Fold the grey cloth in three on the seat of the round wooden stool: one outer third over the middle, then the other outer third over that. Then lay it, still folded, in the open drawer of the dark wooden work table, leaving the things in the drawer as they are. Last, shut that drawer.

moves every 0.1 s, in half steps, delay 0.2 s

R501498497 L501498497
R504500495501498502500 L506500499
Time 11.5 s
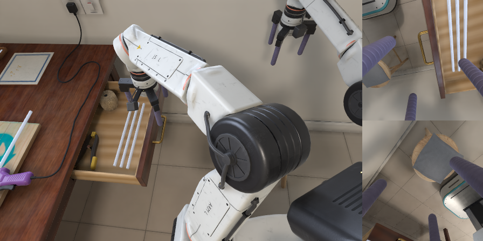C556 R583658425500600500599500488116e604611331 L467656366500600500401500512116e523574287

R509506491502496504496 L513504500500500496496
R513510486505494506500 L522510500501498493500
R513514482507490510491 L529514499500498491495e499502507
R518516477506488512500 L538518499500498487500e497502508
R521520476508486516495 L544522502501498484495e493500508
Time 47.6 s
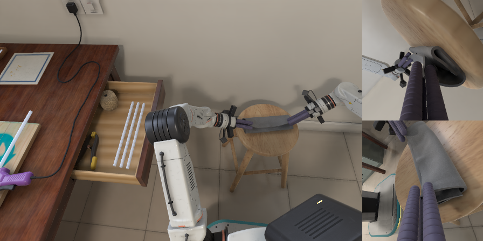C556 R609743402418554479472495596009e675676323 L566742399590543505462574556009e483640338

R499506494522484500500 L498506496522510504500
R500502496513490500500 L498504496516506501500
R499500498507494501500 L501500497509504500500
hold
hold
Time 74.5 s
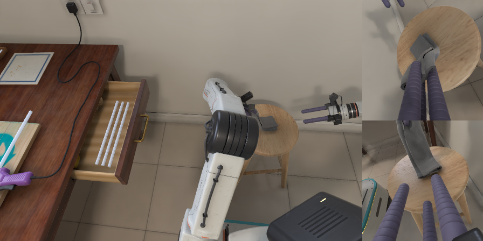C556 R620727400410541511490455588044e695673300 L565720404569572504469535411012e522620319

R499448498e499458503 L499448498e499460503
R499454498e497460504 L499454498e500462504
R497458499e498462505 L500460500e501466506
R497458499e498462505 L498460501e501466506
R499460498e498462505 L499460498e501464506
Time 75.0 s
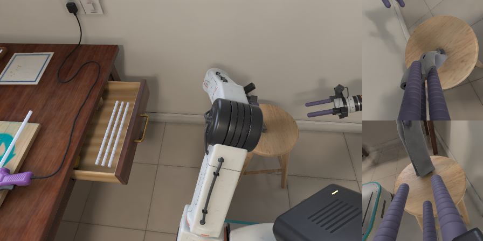C556 R620716400410541511490455589044e695662300 L565708404569572504469535411012e522608319

R499458498e498462505 L499458498e501464506
R499456498e497462504 L499456498e501464506
R499458498e497462504 L497458499e501464506
R499460498e498462505 L497460499e501464506
R497458499e498462505 L499458498e501464506
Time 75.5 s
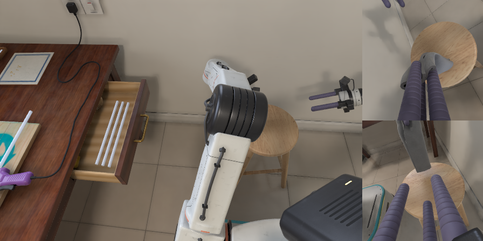C556 R620705400410541511490455588044e695650300 L565697404569572504469535411012e522597319

R497458499e498462505 L499458498e501464506
R499456498e498460505 L499458498e501464506
R499456498e497460504 L497456499e501464506
R499458498e498462505 L497458499e501464506
R499458498e498462505 L499458498e501464506
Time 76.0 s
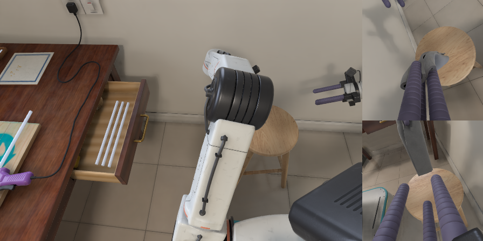C556 R620692400410541511490455588044e695639300 L565685404569572504469535411012e522586319

R497458499e498462505 L499460498e501464506
R497456499e498460505 L496456497e501464506
R499456498e498460505 L496456497e500462504
R499456498e498460505 L499456498e501464506
R499458498e498462505 L499458498e501464506
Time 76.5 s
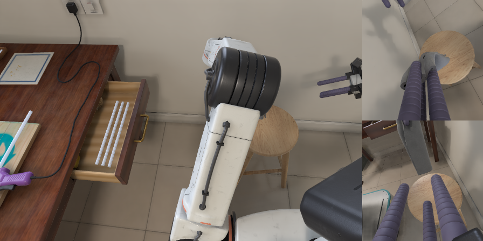C556 R620681400410541511490455588044e695628300 L565673404569572504469535411012e522574318

R497458499e498462505 L499458498e501464506
R497458499e498462505 L499460498e500464509
R499464498e497462506 L497464499e501466511
R499472498e497468506 L497472499e504472512
R497482499e497482506 L499482498e503486510
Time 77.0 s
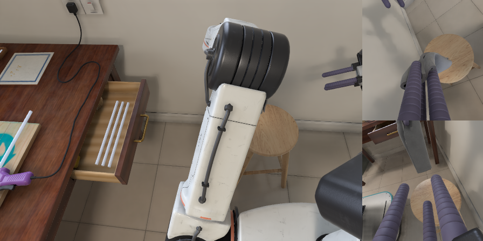C556 R620672400410541511490455588044e695617300 L565664404569572504469535411012e522563319

Le501498506
hold
hold
hold
hold
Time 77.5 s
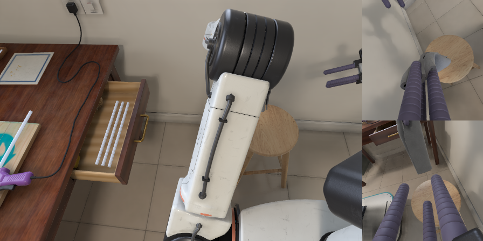C556 R620670400410541511490455589044e695614300 L566662404569572504469535411012e522561319

R499496498
hold
hold
R490498494 L492494497
R482498487499500498500 L485490497500496500500e480494501
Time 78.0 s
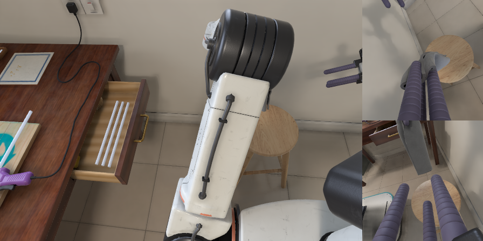C556 R620670400410541511490455588044e695614300 L566662404569572504469535411012e522561319

R475498482501502497500 L478486496500494500500e470488498
R468498481501502497500 L473482496500492500500e476488492
R462500479499502498500 L469478496498490501500e486488487
R457502477499502498500 L464476496499488503500e491488482
R448502473500502496500 L457474495501488502500e490486480
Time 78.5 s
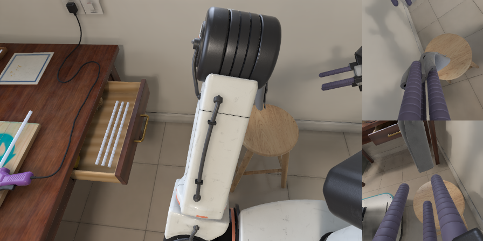C556 R613670396410543512490455589044e696612298 L560658404569572508475534410012e516557316

R441500468500502496500 L451470496500486500500e491484478
R437502465500504496500 L448468495498484501500
R435506466 L445468494498482501500
R433506467501504497500 L446468492500482500500
R432504468500504496500 L444470491501484502500e494486471
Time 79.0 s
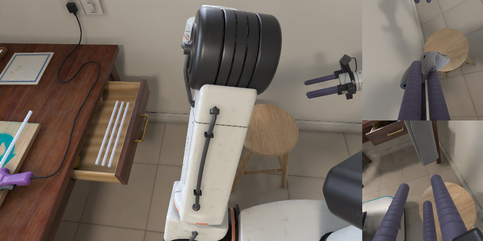C556 R595672387412546514491456589044e695609296 L545650403566573519490534407012e513552308

R431502471 L443472489499484503500e499488471
R430504473498502496500 L441474490498482501500e495488473
R430506473500504496500 L442474492498482501500e494490476
R431506475500504496500 L442476492499482503500e500492478
R432506477501504497500 L441478490499482503500e510496481
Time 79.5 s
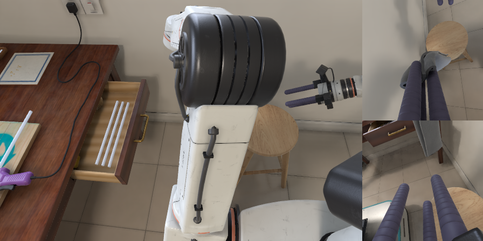C556 R578674381414549516492456590044e691604301 L531643401562574528503533406012e511547299

R430504478500504500500 L439480491500482500500e508496485
R431504479501504502500 L441482490500482500500e501496484
R429502480501504502500 L443482489498482501500e498494483
R429504480501504502500 L441482490499480503500e499496485
R428504483502506504500 L441484490499480503500e503496487
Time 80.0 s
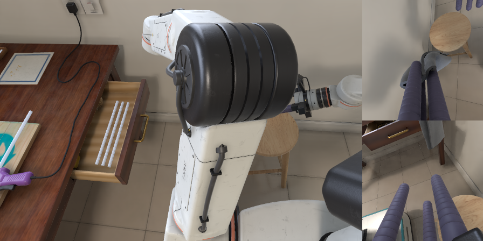C556 R559675375415549519495456590044e683601309 L515638399555574538519533408012e511546292

R426504484502506504500 L441484490500480500500e509500491
R425504485502504504500 L441484490500480500500e516502496
R425504485502504504500 L440486488498482501500e520504499
R427506486502506504500 L442488487498482501500e519504502
R427508486500506504500 L442486487498480501500e516504501
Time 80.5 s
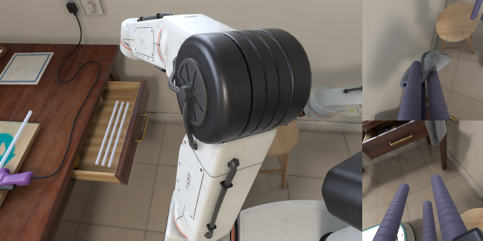C556 R536677371415547524501455589044e673602321 L497634396546575548537533413012e514545289

R424506488502504504500 L441484486498480501500e513502500
R423508490502504504500 L441486486500480500500e507502501
R426508491502504504500 L442488487501480502500e504500503
R429508494503506505500 L443488489499480503500e501500502
R430508496 L442488487498480501500e497500504
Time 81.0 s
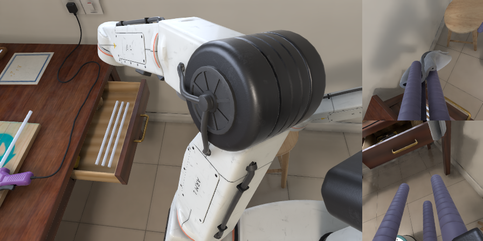C556 R515680369415544528506455589044e657607333 L480631393536575555552533421012e516545288

R431510497502504504500 L440490488498480501500e495502507
R428510496500506504500 L438490489498480501500e496500509
R428512499501504506500 L438490489500480500500e494502510
R428512501504502507500 L436492490501480502500e491502514
R430514500504502507500 L436494490499480503500e488502515
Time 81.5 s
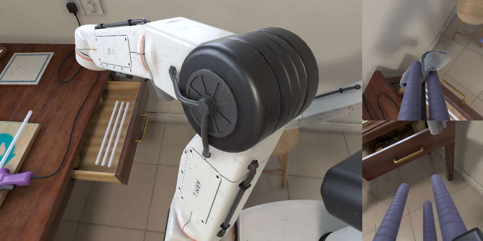C556 R495684368414540531511454588044e640615342 L463629390525576560566532432012e515545288

R430512500504502507500 L436496490498482501500e484502517
R431512502505502509500 L435496491500484500500e486504525
R433514505505502509500 L433496492501484502500e487506531
R436516506502502508500 L438496494501486502500e486508534
R437516505502502508500 L441494495500488500500e491512543
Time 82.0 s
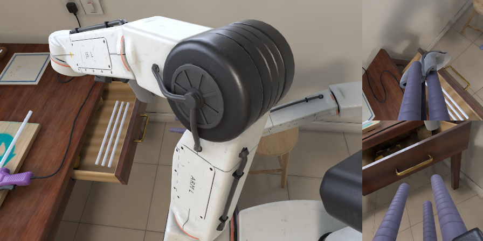C556 R476688369412533534515452587044e624628346 L445628388515576563575532443012e511546293

R446514505504502507500 L447494494500488500500e491512539
R454512506503502505500 L453494497501490502500e483506524
R462510504502502504500 L463496494501492502500e481504516
R469508500502502504500 L469496493500492500500e491508522
R479506502502502504500 L477496494e499512528
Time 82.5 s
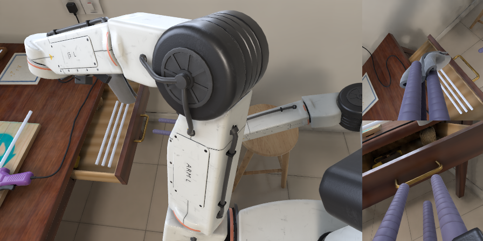C556 R462692371411529535519452586044e612640346 L432628388510576564580532449012e507547300

R483504502 L485498497500496500500e499510525
R492500502501500502500 L492498497e499506516
hold
hold
R501498497
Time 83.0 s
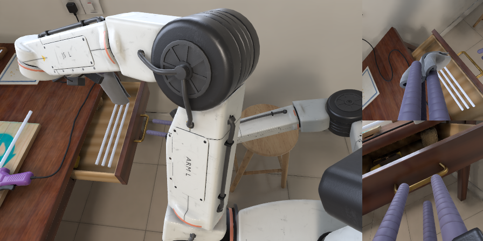C556 R458693372411527536520452585044e608644346 L428628387508576564581532451012e507549304

hold
hold
L504496498
R504498498 L505496497
hold
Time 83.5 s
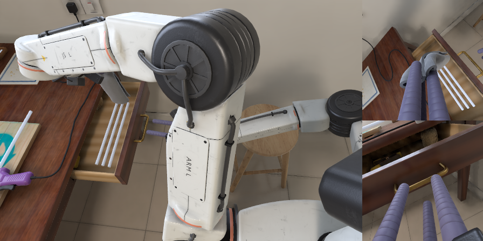C556 R458693372411526536520452585044e608644346 L428627387508576564581532452012e507549304

hold
hold
hold
hold
hold
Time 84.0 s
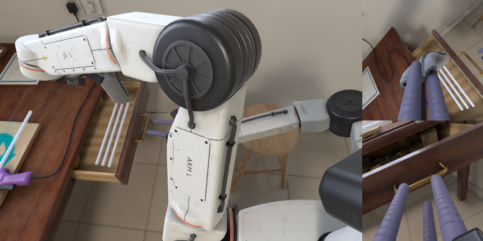C556 R459693372411527536520452585044e609644346 L428627387508576564581532452012e507549304

hold
hold
hold
hold
hold
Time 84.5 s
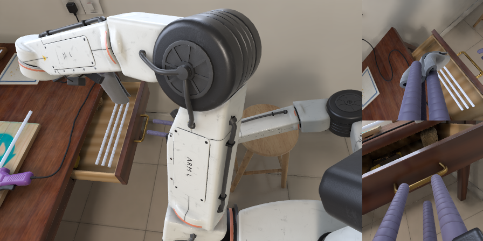C556 R459693372411527536520452585044e609644346 L428627387508576564581532452012e507549304

R497498499
R491500500500500500503
R485502501
R481502503500500500496
R482502505
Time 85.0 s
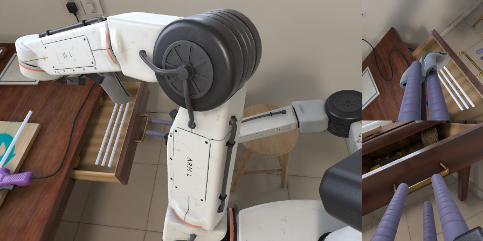C556 R457694372411527536520452585047e606645345 L428627387508576564581532452012e507549304

R482502505500500500494
R482502505500500500505
R482502505
R480506506
R480506508
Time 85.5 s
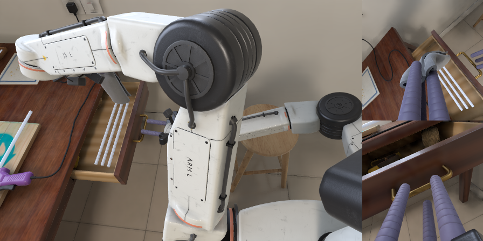C556 R451695374411527536520452585042e601646345 L428627387508576564581532452012e508549304

R485504506
R490500503501500502503
R496498500
R499498498500500500496
hold
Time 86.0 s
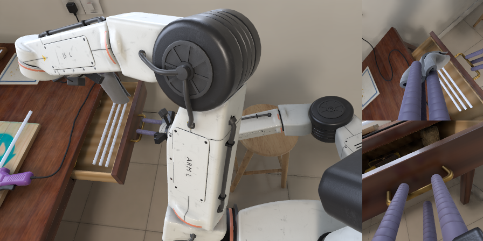C556 R447697375410526536520452585045e597648343 L428627387508576564581532452012e507549304

R502496499500500500484
R502496499
hold
hold
R501490502501502502484
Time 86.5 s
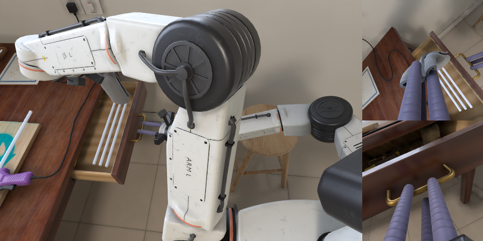C556 R447697375410527535519452585029e597647343 L428628387508576564581532452012e508549304

hold
hold
hold
hold
R503488505499502503490
hold
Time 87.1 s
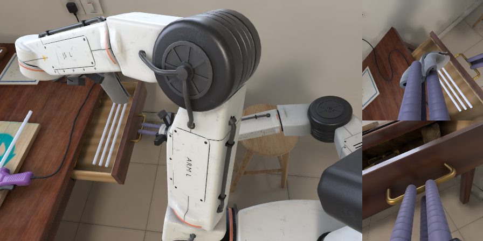C556 R447698374411527536519451585020e597647343 L428627387508576564581532451012e508549304

hold
hold
R504492503
R504494500
R508498498
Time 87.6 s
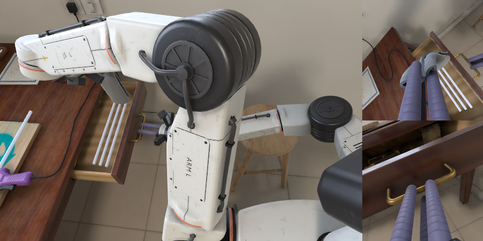C556 R447698374411527536519450585019e597647343 L428627387508576564581532452012e508549304

R512498496
R514498497
R516498496
R516498496
R516498496 L502496499
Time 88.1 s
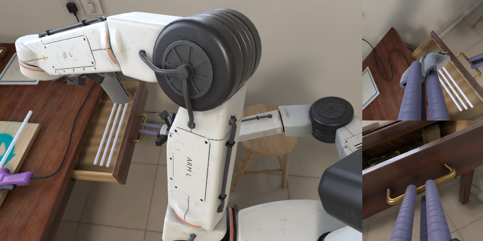C556 R449698374410526536519450584019e599648344 L428628387508576564581532451012e508549304

R514498497
R513498495e512508501
R513498495
R516500496
R516500496
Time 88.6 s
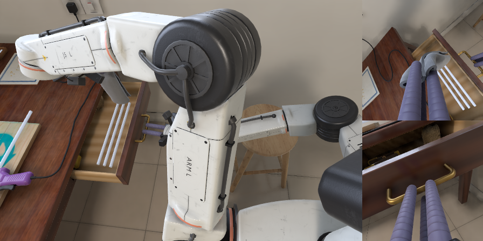C556 R452698374411526536520450584019e602649344 L428627387508576564581532451012e507549304

R513498495
R513498495
R515500494
R515500494
R515500494 L503496496
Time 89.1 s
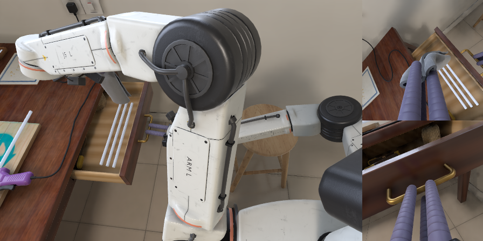C556 R455698373411526536520450584019e605649345 L428628387508576564581532451012e507549304

R515500494
R515500494
R515498494
R515498494
R514498493
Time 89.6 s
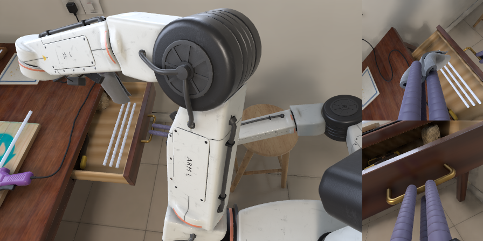C556 R458698373411526537520450584019e608649345 L428627387508576564581532452012e507549304

R514498493
R514498493
R514498493
R514498493
R514498493
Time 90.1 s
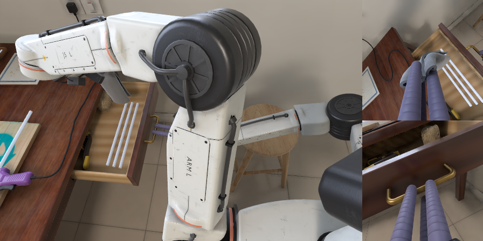C556 R462698373411526537520450584019e611648345 L428627387508576564581532451012e507549304

R514498493
R514498493
R516498492
R514498493
R514498493
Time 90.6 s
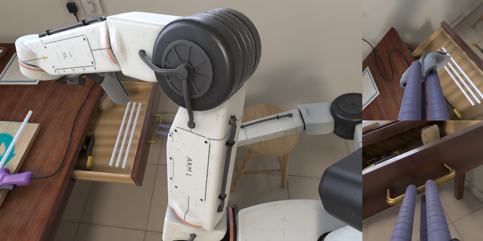C556 R465698372411526537520450584019e614648346 L428627387508576564581532452012e507549304

R514498493e513506500
R514498493e515506499
R514498493e513502500
R514496493e513500500
R514496493
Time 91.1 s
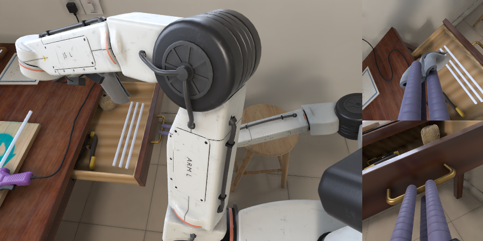C556 R468698372411526537520450584019e617648346 L428627387508576564581532452012e507549304

R514496493
R514498493
R514498493
R514498493
R514498493
